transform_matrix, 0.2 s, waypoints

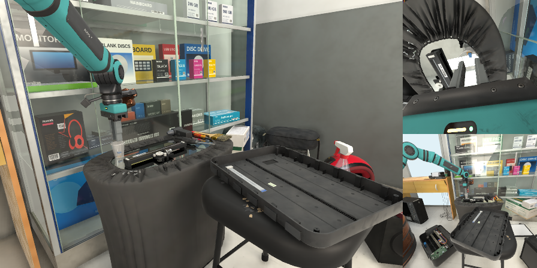R 785 640 551, 0 0 -100, 0 100 0, 21. Camera 412 -161 785, 68 68 -27, 70 -71 -3
matrix: -1.000 0.002 0.003 0.785 0.002 1.000 -0.004 0.640 -0.003 -0.004 -1.000 0.551; gripper: 0.021

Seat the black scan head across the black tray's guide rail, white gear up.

matrix: -1.000 0.002 0.004 0.785 0.002 1.000 -0.002 0.640 -0.004 -0.002 -1.000 0.551
